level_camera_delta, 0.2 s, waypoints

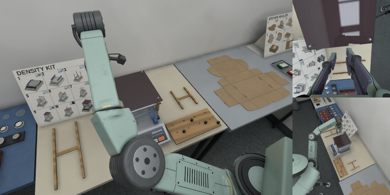R -147 430 407, 0 100 0, 28 0 -96, 26. Base. Camera 1542, 1 76 65, 100 -1 0

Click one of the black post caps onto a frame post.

R503500500 B500500500
